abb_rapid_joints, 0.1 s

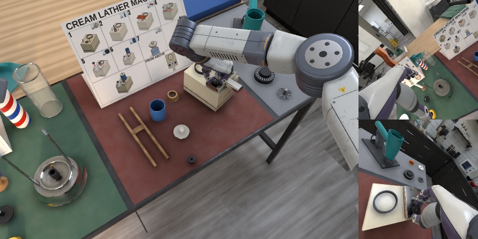R joints 98 24 -119 55 86 -101 137, 651 -327 136, 0 0 -100, -34 -94 0, 22, tips 14 28 124, 23 65 125, 6 64 125, -11 43 56, -22 41 51. L joints 96 47 -57 101 71 -103 46, 564 233 408, 0 0 -100, -100 0 0, 96, tips 15 12 123, 21 -106 124, 4 -106 125, -13 -107 122, -28 -104 102. Torso joints 678. Camera 227 82 794, 45 -29 -84, -54 -84 0
T_ROB_R: MoveAbsJ [98.2,23.7,-118.7,55.2,86.1,-101.5,137.5], vmax, fine, tool0;
T_ROB_R: g_MoveTo 22.1;
T_ROB_R: Set_thumb [13.9,27.7,124.4];
T_ROB_R: Set_index [23.5,65.4,125.3];
T_ROB_R: Set_middle [6.4,64.3,125.2];
T_ROB_R: Set_ring [-10.5,43.3,55.8];
T_ROB_R: Set_little [-22.1,41.4,50.5];
T_ROB_L: MoveAbsJ [96.1,46.5,-56.7,100.7,71.0,-102.9,46.0], vmax, fine, tool0;
T_ROB_L: g_MoveTo 96.0;
T_ROB_L: Set_thumb [15.0,12.0,123.1];
T_ROB_L: Set_index [21.1,-105.6,124.2];
T_ROB_L: Set_middle [4.0,-106.2,125.3];
T_ROB_L: Set_ring [-12.6,-106.9,121.5];
T_ROB_L: Set_little [-28.2,-104.4,102.2];
Set_torso [677.9];

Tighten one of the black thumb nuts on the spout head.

T_ROB_R: MoveAbsJ [99.3,25.3,-118.9,59.4,84.1,-99.6,135.0], vmax, fine, tool0;
T_ROB_R: g_MoveTo 26.0;
T_ROB_R: Set_thumb [15.2,26.0,124.2];
T_ROB_R: Set_index [23.6,67.9,125.3];
T_ROB_R: Set_middle [6.4,66.3,125.1];
T_ROB_R: Set_ring [-10.7,43.5,55.4];
T_ROB_R: Set_little [-21.7,41.4,50.5];
T_ROB_L: MoveAbsJ [96.1,46.5,-56.7,100.8,71.0,-102.9,46.0], vmax, fine, tool0;
